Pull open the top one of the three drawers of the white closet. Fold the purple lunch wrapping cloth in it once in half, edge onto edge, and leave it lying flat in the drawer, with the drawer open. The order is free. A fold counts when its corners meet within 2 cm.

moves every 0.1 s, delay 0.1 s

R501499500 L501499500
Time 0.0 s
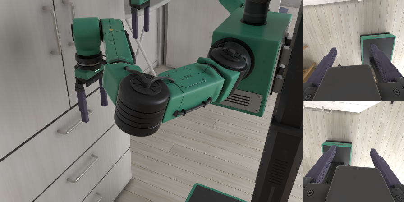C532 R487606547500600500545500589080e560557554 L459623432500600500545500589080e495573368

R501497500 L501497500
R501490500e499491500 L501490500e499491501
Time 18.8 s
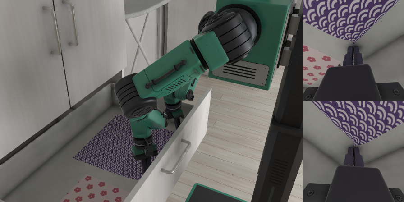C532 R529708519521598508464500593002e557595544 L496708446511595471593500536002e489596413

hold
hold
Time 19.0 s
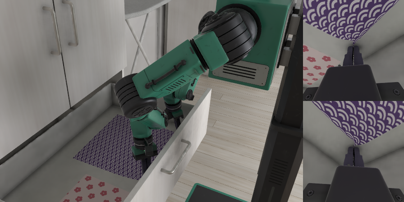C532 R529708519521598508464500593002e557595544 L496708446511595471593500536002e489596413

hold
hold
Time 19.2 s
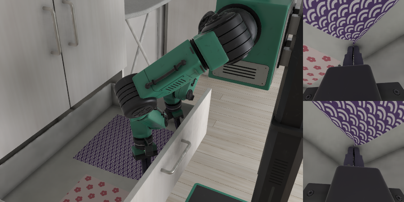C532 R529708519521598508464500593002e557595544 L496708446511595471593500536002e489596413

hold
hold
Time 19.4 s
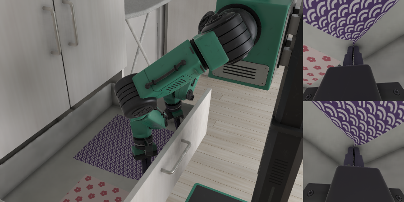C532 R529708519521598508464500593002e557595544 L496708446511595471593500536002e489596413

hold
hold
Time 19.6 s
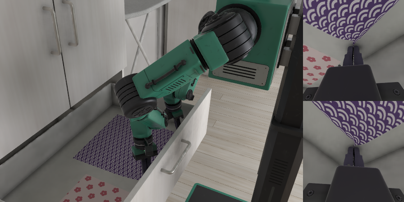C532 R529708519521598508464500593002e557595544 L496708446511595471593500536002e489596413

hold
hold
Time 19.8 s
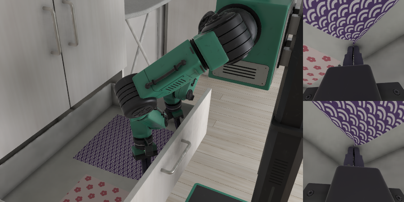C532 R529708519521598508464500593002e557595544 L496708446511595471593500536002e489596413

hold
hold
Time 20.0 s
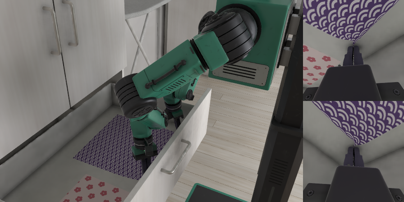C532 R529708519521598508464500593002e557595544 L496708446511595471593500536002e489596413

hold
hold
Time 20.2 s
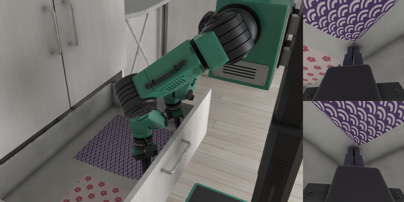C532 R529708519521598508464500593002e557595544 L496708446511595471593500536002e489596413

L501500500
R500500500
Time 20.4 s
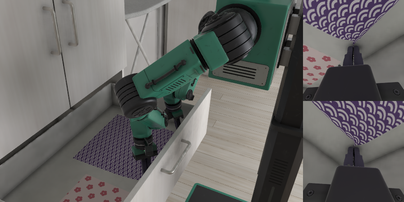C532 R529708519521598508464500593002e557595544 L496708446511595471593500536002e489596413

hold
R501500500
